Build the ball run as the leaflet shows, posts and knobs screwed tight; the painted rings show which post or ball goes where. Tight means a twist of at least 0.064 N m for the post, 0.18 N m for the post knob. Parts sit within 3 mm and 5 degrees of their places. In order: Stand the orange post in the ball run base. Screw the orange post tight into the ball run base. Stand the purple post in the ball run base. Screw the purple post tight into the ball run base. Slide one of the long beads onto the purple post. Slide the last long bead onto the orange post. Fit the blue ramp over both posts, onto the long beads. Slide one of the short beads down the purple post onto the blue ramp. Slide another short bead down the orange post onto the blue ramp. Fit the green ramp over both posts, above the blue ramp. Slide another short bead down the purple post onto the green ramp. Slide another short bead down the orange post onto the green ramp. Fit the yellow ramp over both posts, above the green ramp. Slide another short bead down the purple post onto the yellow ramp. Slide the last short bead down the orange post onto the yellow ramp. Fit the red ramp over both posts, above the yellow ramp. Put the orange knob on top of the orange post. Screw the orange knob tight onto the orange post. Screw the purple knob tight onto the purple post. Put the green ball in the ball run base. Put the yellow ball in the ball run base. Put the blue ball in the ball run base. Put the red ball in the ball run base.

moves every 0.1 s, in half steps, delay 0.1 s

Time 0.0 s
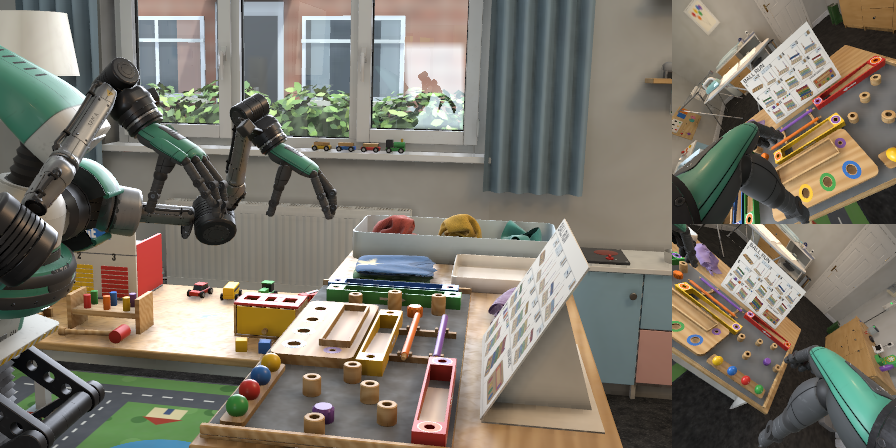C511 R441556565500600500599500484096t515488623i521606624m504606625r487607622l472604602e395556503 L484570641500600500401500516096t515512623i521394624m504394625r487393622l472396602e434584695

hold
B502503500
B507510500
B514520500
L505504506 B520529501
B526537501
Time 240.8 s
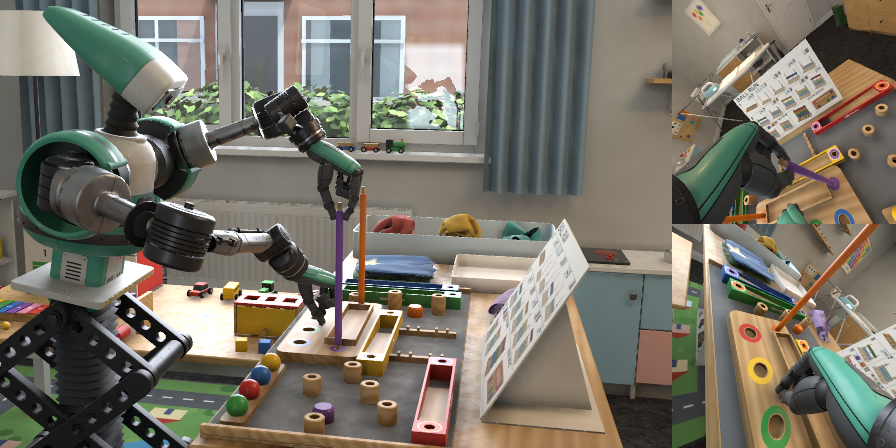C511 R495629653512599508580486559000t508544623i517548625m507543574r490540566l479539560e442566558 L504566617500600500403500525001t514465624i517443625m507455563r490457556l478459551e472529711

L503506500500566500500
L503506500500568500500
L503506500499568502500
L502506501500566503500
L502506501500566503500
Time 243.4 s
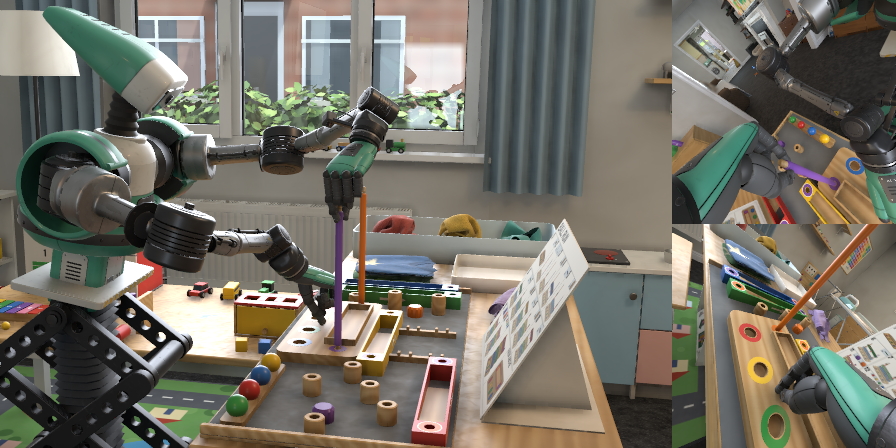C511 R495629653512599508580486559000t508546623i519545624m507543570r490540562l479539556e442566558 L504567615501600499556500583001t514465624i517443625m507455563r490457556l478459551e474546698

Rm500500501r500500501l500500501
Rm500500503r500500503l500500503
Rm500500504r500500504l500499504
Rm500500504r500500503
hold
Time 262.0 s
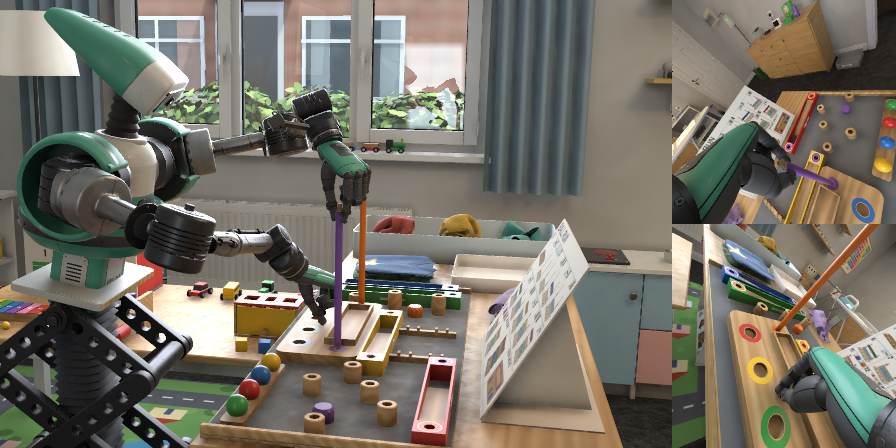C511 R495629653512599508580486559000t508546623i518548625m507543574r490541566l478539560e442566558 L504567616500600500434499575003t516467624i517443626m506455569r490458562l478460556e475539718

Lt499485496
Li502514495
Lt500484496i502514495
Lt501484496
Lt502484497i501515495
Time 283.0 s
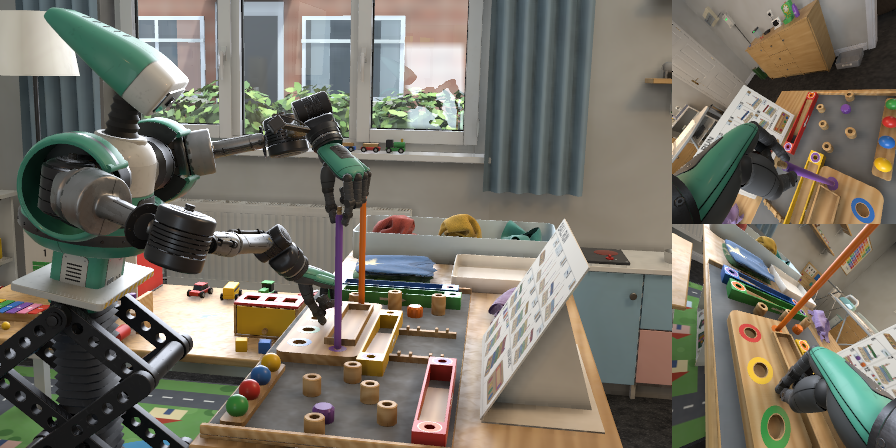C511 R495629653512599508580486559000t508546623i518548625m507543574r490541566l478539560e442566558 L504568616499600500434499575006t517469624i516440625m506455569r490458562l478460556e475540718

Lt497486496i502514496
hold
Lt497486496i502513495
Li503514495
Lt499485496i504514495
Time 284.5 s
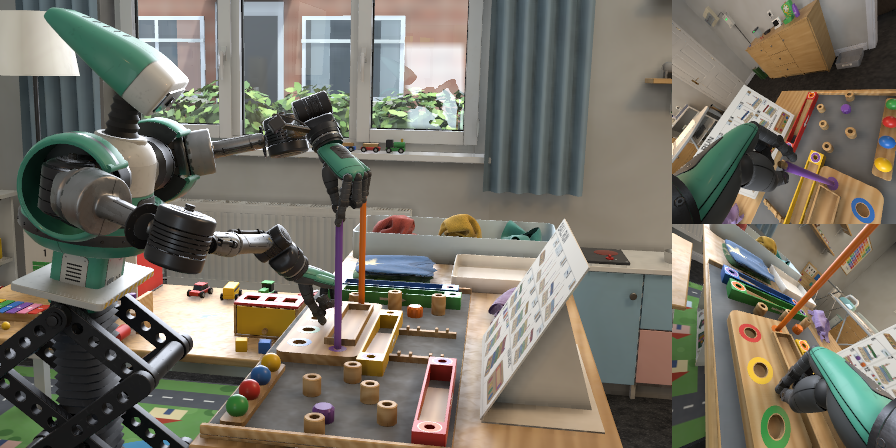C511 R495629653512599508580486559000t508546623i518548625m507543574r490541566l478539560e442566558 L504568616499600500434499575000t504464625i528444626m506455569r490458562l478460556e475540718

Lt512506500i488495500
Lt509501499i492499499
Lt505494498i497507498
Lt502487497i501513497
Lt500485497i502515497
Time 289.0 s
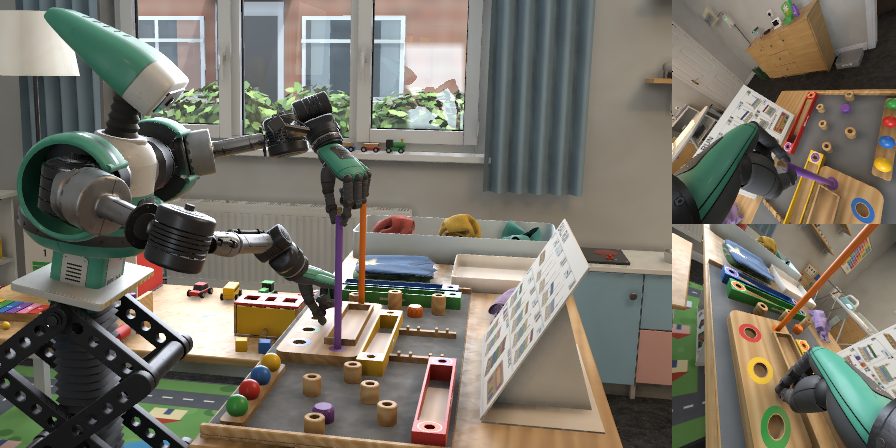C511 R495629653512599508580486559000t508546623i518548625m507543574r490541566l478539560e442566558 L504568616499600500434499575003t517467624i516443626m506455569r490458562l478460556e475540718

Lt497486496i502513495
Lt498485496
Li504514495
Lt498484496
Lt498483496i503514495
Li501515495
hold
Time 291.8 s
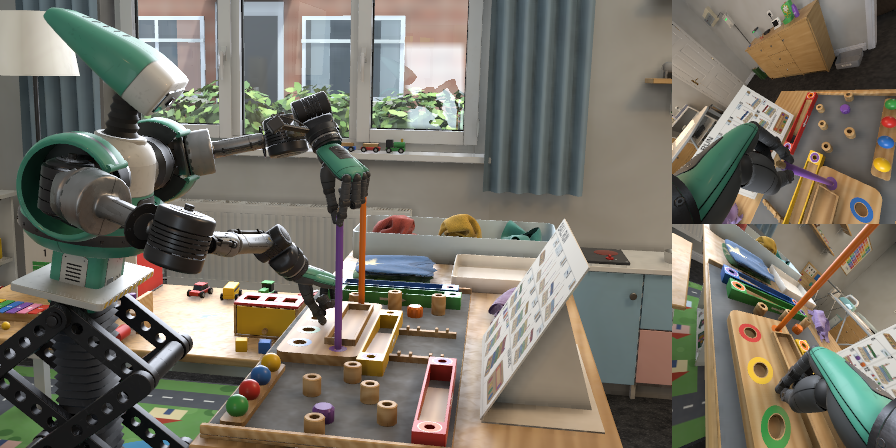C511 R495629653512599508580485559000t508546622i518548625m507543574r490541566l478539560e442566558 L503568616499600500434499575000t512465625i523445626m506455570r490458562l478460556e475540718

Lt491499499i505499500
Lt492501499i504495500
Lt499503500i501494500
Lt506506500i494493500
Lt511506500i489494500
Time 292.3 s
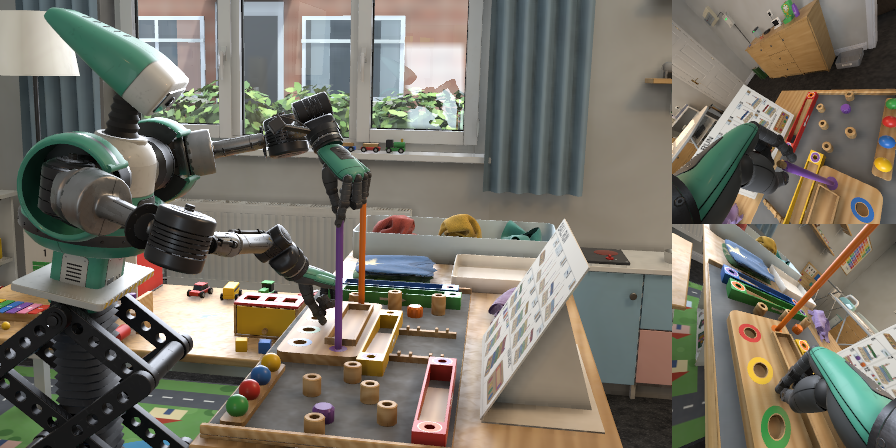C511 R495629653512599508580486559000t508546623i518548625m507543574r490541566l478539560e442566558 L504569616499600500434499575002t504466624i527443626m506455570r490458562l478460556e475540718

Lt512504500i490496500
Lt507498500i494502500
Lt503491498i499509498
Lt501485497i502515497
Lt497486496i502515496
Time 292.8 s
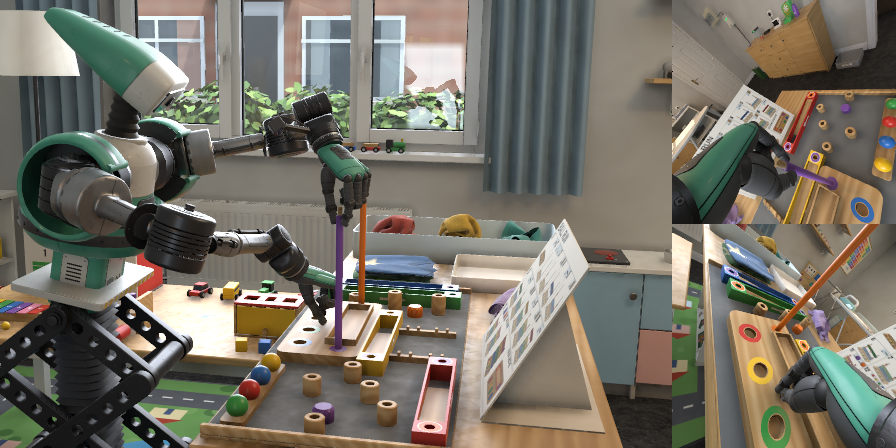C511 R495629653512599508580486559000t508546623i518548625m507543574r490541566l478539560e442566558 L504569616499600500434499575003t517467624i516442625m506455570r490458562l478460556e475540718

Li502514496
hold
Lt498486496i503514495
Lt498485496i504514495
Lt498484496i504515495
Li503515495
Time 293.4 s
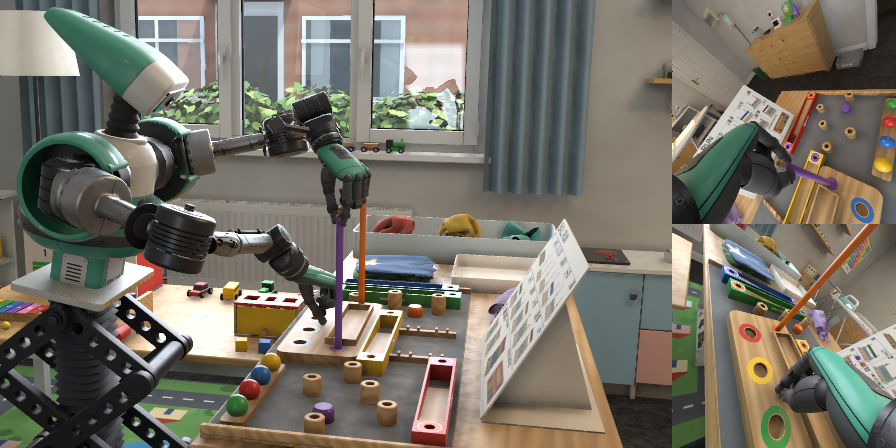C511 R495629653512599508580486559000t508546623i518548625m507543574r490541566l478539560e442566558 L504568616499600500434499575001t515466625i520443626m506455570r490458562l478460556e475540718

Lt499484496i501515495
hold
Lt494498500i503499501
Lt492502500i505492503
Lt491503500i507491502
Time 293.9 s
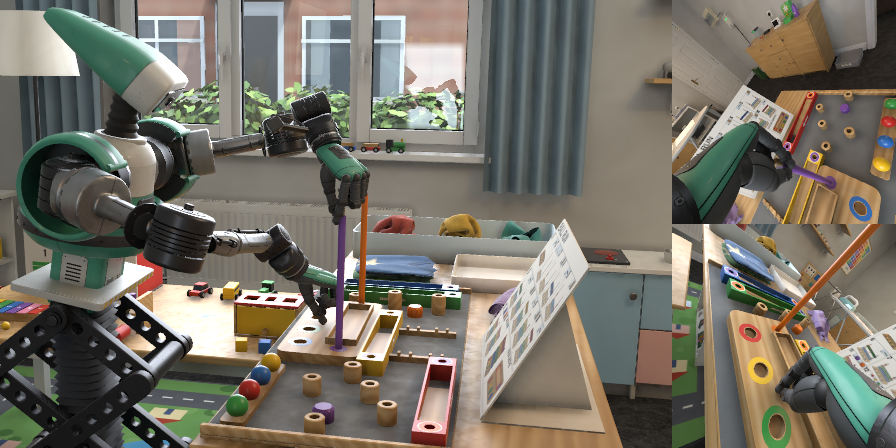C511 R495629653512599508580486559000t508546622i518548625m507543574r490541566l478539560e442566558 L503568616499600500434499576000t507463625i525450625m506455570r490458562l478460556e475540718

Lt496503500i503493501
Lt503505500i497493500
L503504502t510507500i491493500
Lt513505500i489495500
Lt509501499i492499500
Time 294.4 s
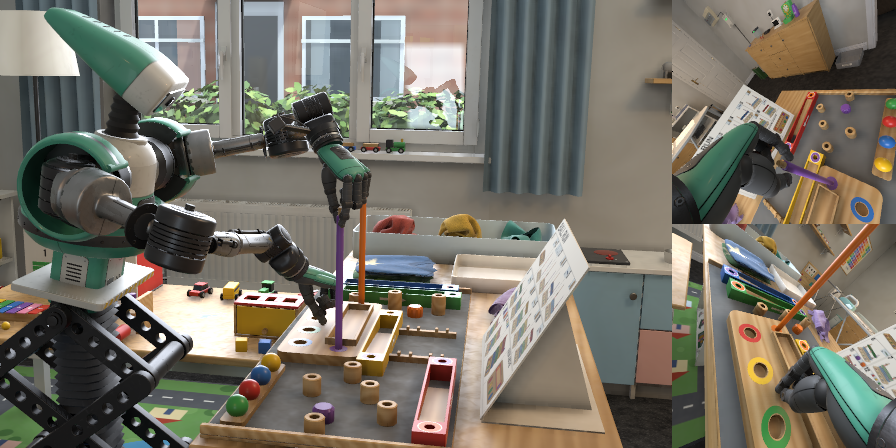C511 R495629653512599508580486559000t508546622i518548625m507543574r490541566l478539560e442566558 L504569616499600500434499575006t510469625i521439626m506455570r490458562l478460556e475540718

Lt505494498i497506499
Lt502487497i501513497
Lt500485497i502515496
Lt497487497i502514496
Li502514495
Lt497487496i503515495
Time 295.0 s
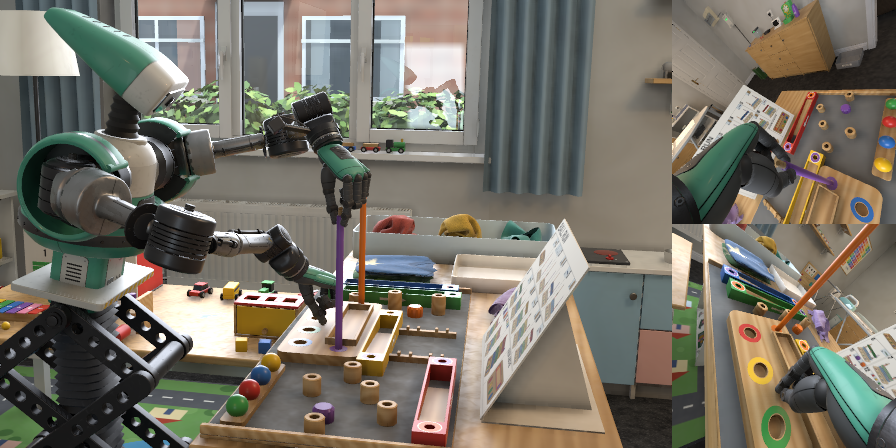C511 R495629653512599508580486559000t508546622i518548625m507543574r490541566l478539560e442566558 L504569616499600500434499575002t516466624i516442626m506455570r490458562l478460556e475540718

Lt498486496
Lt498485496i504515495
hold
Lt498484496i502516495
hold
Lt500486497i499512496
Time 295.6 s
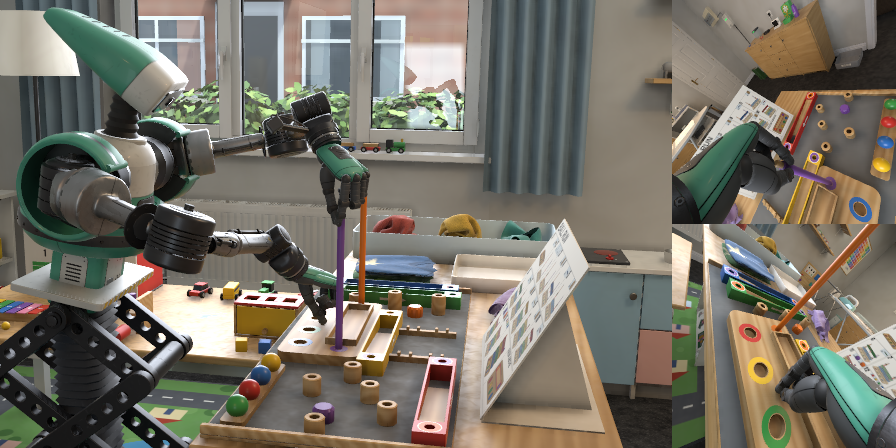C511 R495629653512599508580485559000t507547622i518549625m507543574r490541566l478539560e442566558 L503568616499600501434499576000t513461624i522451624m506455570r490458562l478460556e475540718

Lt492501500i504494502
Lt490503500i507491502
Lt491503499i506491502
Lt499504499i500492501
Lt507507500i493493500
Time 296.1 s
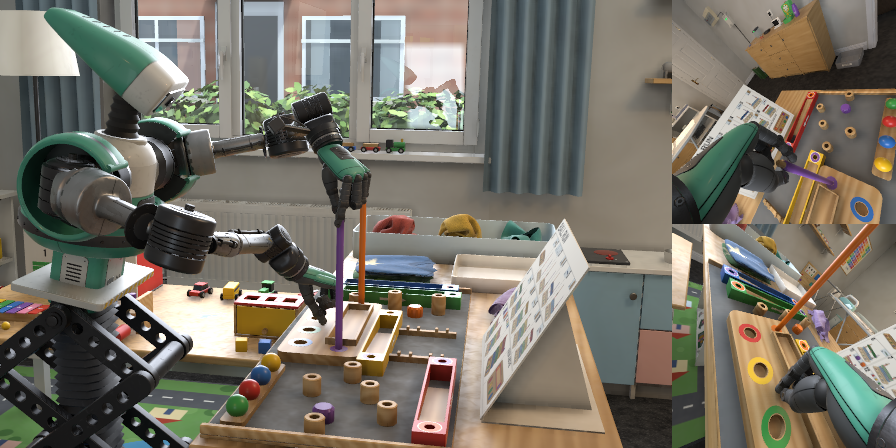C511 R495629653512599508580486559000t508546622i518549625m507543574r490541566l478539560e442566558 L504569616499600501434499575000t503464624i528445626m506455570r490458562l478460556e475540718

Lt512507500i488494500
Lt511503500i490497500
Lt507497499i495503499
Lt503489498i500511498
Lt501485497i502515497
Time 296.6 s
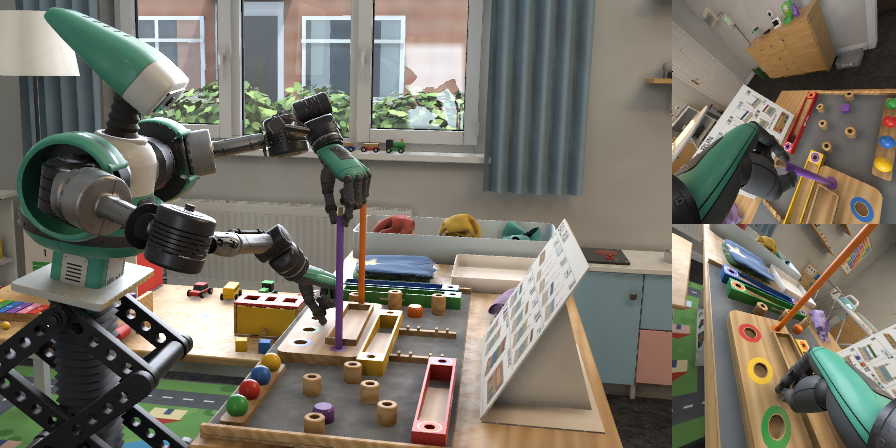C511 R495629653512599508580486559000t508546622i518549625m507543574r490541566l478539560e442566558 L504569616499600500434499575005t517468624i516440625m506455570r490458562l478460556e475540718

Lt497487497i502515496
hold
Lt497487496i503514495
Lt498486496i504515495
hold
Lt498485496
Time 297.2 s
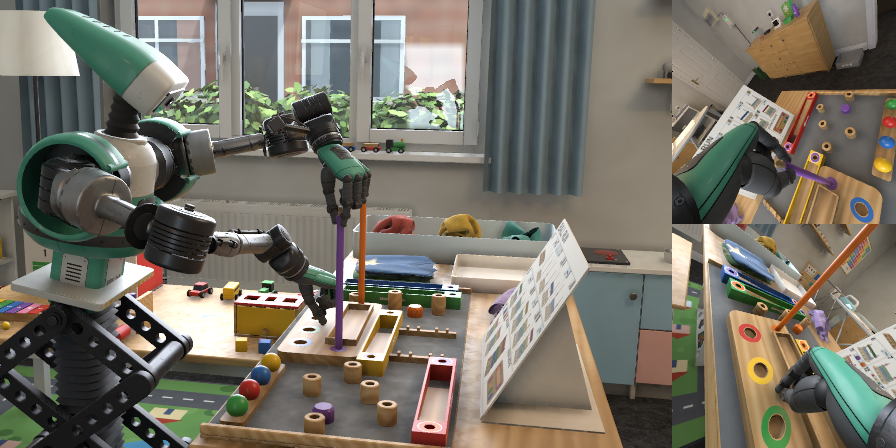C511 R495629653512599508580486559000t508546622i518549625m507543574r490541566l478539560e442566558 L504569616499600500434499575001t515465624i519443626m506455570r490458562l478460556e475540718

Li501515495
Lt499485497i501514495
Li500514495
Lt493499500i503498501
Lt490502500i505492503
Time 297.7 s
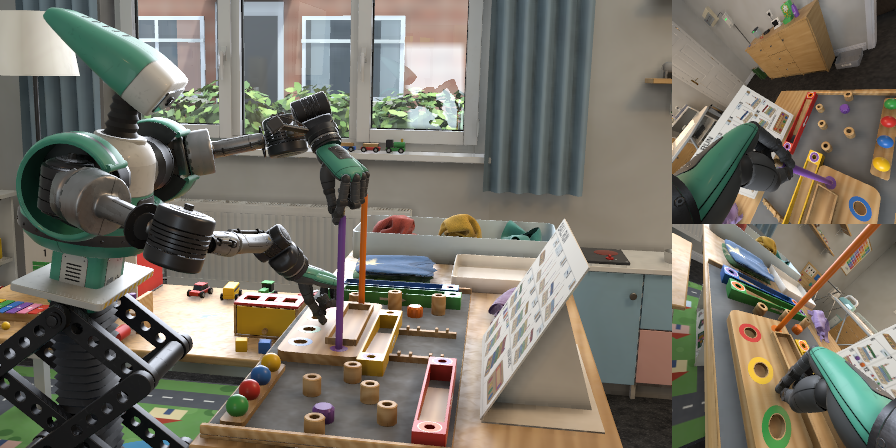C511 R495629653512599508580485559000t507547622i518549625m507543574r490541566l478539560e442566558 L503568616499600500434499576000t513461625i522453624m506455570r490458562l478460556e475540718

Lt490503499i506492502
Lt497503499i503492501
Lt505506500i496493500
L503504502t511507500i490493500
Lt512505500i489496500
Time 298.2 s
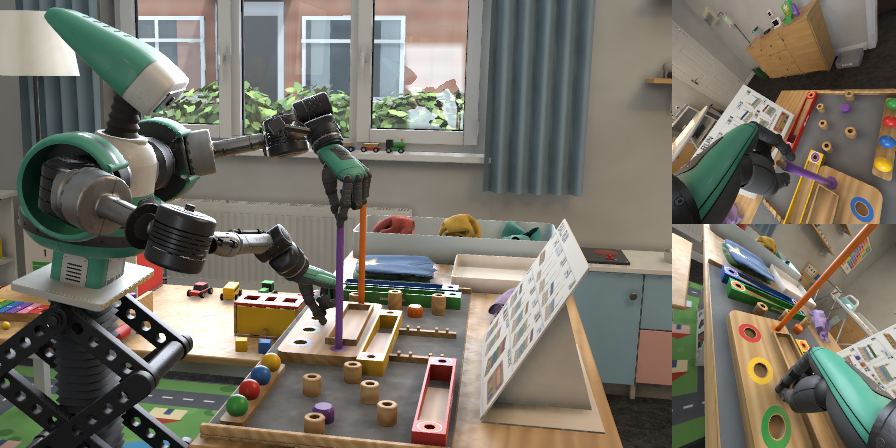C511 R495629653512599508580486559000t508546622i518549625m507543574r490541566l478539560e442566558 L504569616499600500434499575006t509468625i523440626m506455570r490458562l478460556e475540718

Lt508500499i493501499
Lt504492498i498508498
Lt501486497i501514497
Lt500486497i502515496
Lt497488497
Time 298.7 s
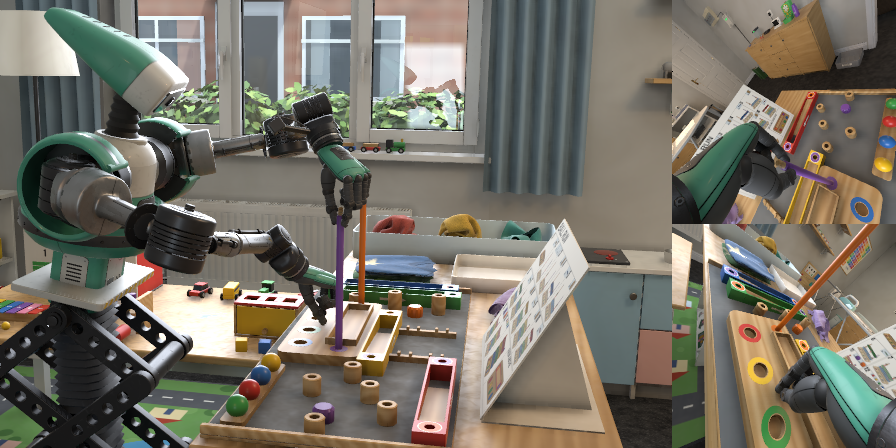C511 R495629653512599508580486559000t508546622i518549625m507543574r490541566l478539560e442566558 L504569616499600500434499575002t517466624i516442626m506455570r490458562l478460556e475540718

Lt497487496i503514495
Li503515495
Lt498486496i504515495
Lt498485496
Lt498485497i503515495
Lt498485497i501515495
Lt499485497
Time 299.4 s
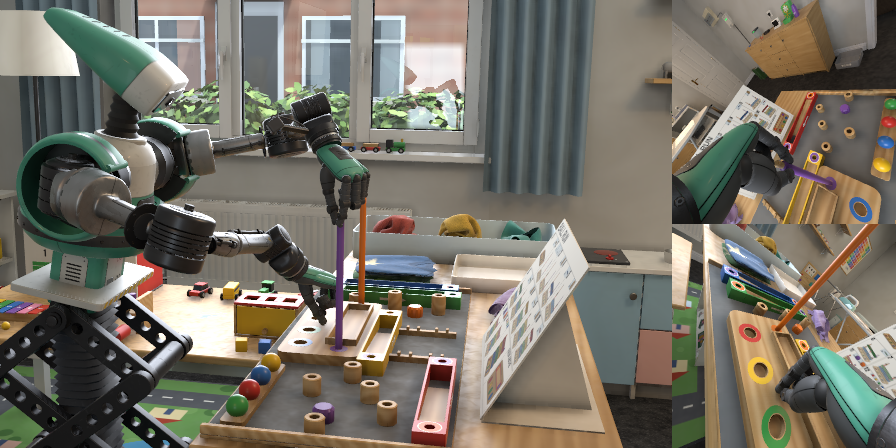C511 R495629653512599508580485559000t508547622i517549625m507543574r490541566l478539560e442566558 L503569616499600500434499576000t513463625i522447625m506455570r490458562l478460556e475540718

Li499508497
Lt492502500i505493503
Lt490503499i507491502
Lt491504499i505490502
Lt500505499i498492500
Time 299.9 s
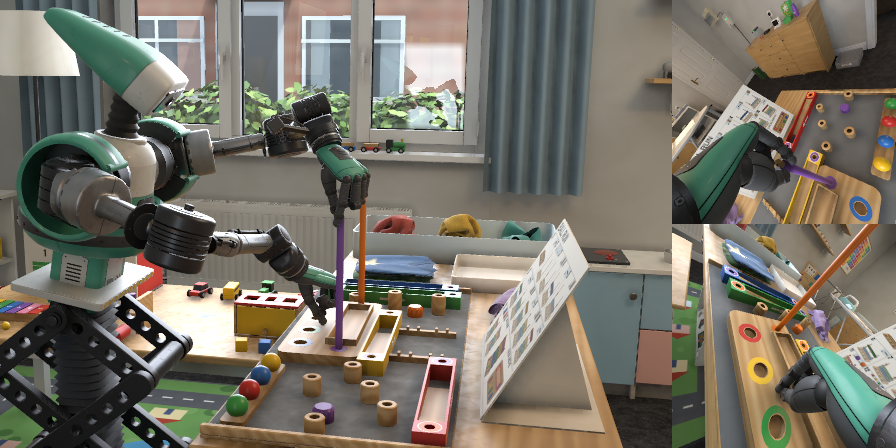C511 R495629653512599508580486559000t508546622i517549625m507543574r490541566l478539560e442566558 L504569616499600501434499575000t504464624i528446625m506455570r490458562l478460556e475540718

Lt508507500i492493500
Lt512506500i488494500
Lt511502500i492498500
Lt506495499i496505499
Lt502488498i500512498
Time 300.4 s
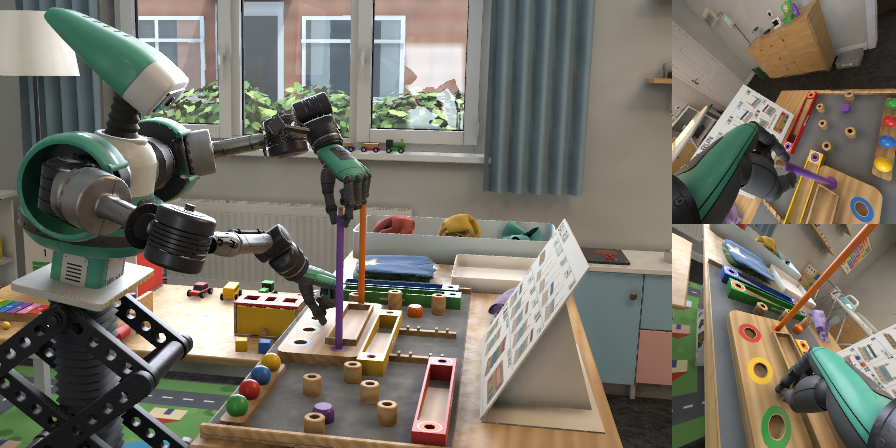C511 R495629653512599508580486559000t508546622i517549625m507543574r490541566l478539560e442566558 L504569616499600500434499575008t516470624i516439625m506455570r490458562l478460556e475540718

Lt501485497i502515497
Lt497487497i502515496
Li503514495
Lt497487496i503515495
Lt498486496
Li503515495
Lt497485496
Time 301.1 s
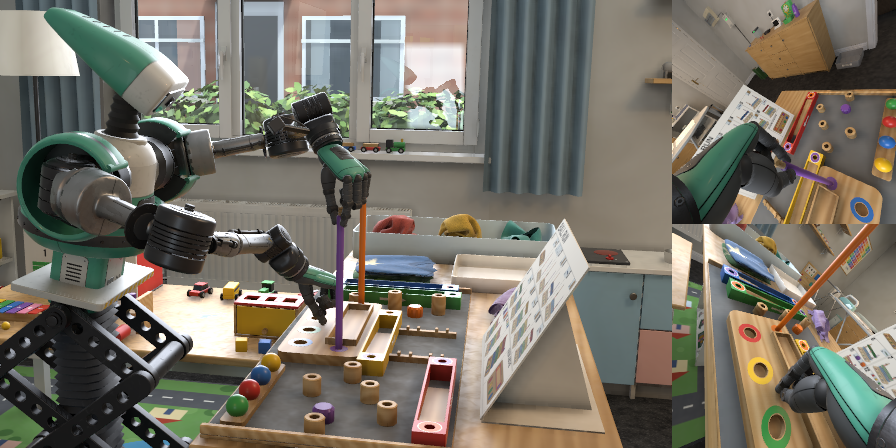C511 R495629653512599508580486559000t508546622i517549625m507543574r490541566l478539560e442566558 L504569616500600500434499575001t516465625i517442626m506455570r490458562l478460556e475540718

Lt497485496i503516495
Lt498485497
Rt507497502 Li500514495
Ri499501500 Lt493500500i504495502
Lt490503499i506492502
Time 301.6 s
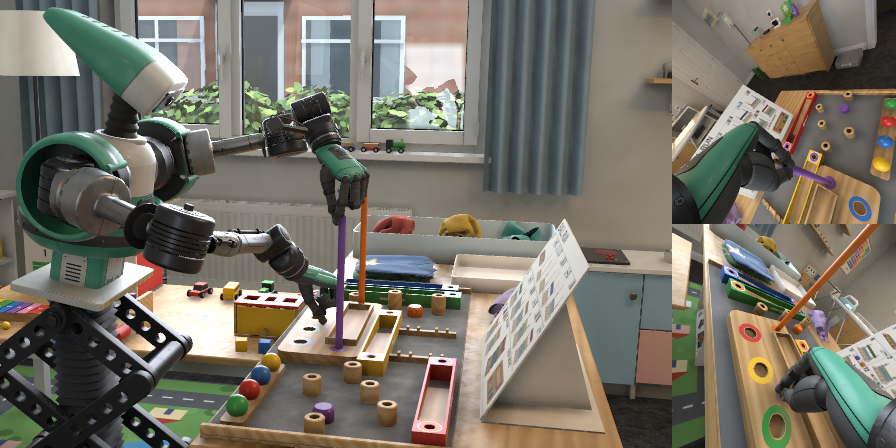C511 R495629653512599508580485559000t507547622i517549625m507543574r490541566l478539560e442566558 L503569616499600500434499576000t513461625i522453624m506455570r490458562l478460556e475540718

Rt508496502i500502501 Li506491502
Ri500502501 L509504502t498504500i502492501
Lt506507500i495493500
Rt508504500i501494498m500500499r500500499l500500499 Lt511507500i489494500
Rt508499501i500499499m500500498l501500498 Lt512504500i489496500
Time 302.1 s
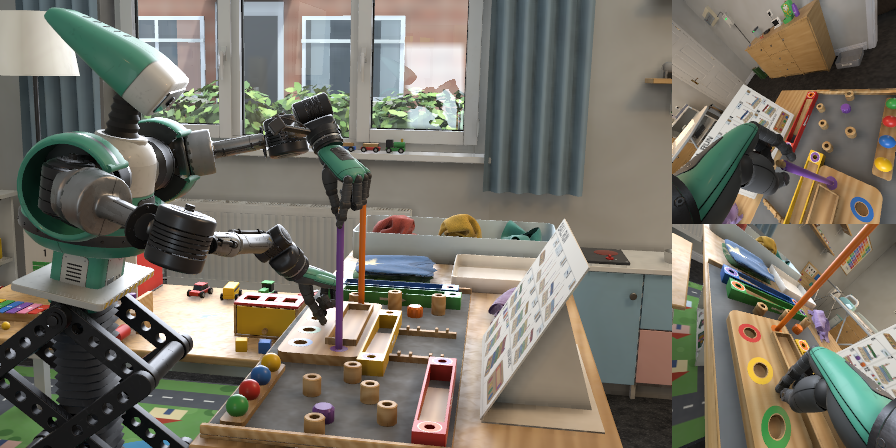C511 R495629653512599508580486559000t508546623i518549625m507543574r490541566l478539560e442566558 L504569616499600500434499575003t506466625i526442626m506455570r490458562l478460556e475540718

Rt507496502i499502501m500500499l501500499 Lt508498499i494502499
Rm500500501 Lt503491498i499509498
Rr500500501l500500501 Lt501485497i502515497
Lt497487497i502515496
L503504502t497488497
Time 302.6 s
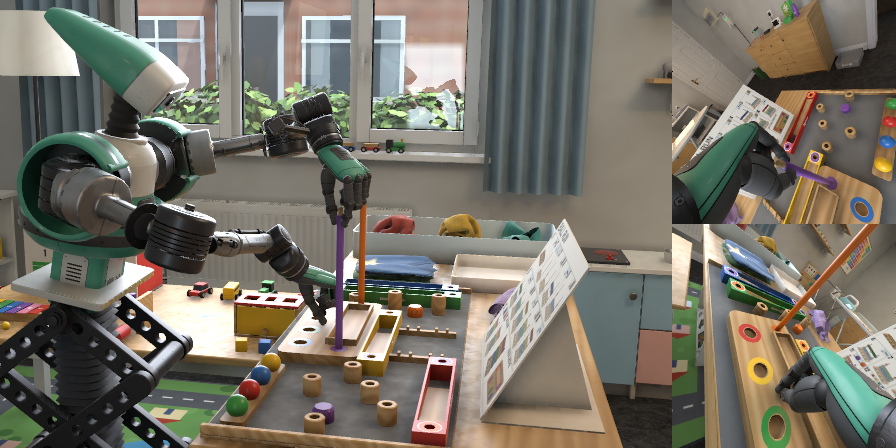C511 R495629653512599508580486559000t508546623i517548625m507543574r490540565l479539559e442566558 L504569616499600500434499575002t517466624i516442626m506455570r490458562l478460556e475540718

Lt497487496i503514495
hold
Lt498486496i504515495
Lt498485496
hold
Lt499485497i501514495
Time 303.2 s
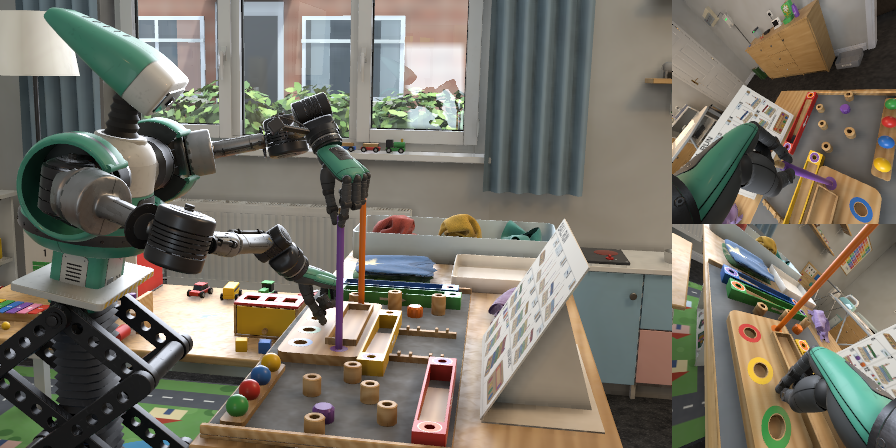C511 R495629653512599508580485559000t508546622i517549625m507543574r490540566l479539559e442566558 L503569615499600500434499576000t514464624i521445626m506455570r490458562l478460556e475540718

hold
Lt493499500i503498501
Lt491502500i505492503
Lt490503499i506492502
Lt496503499i503493501
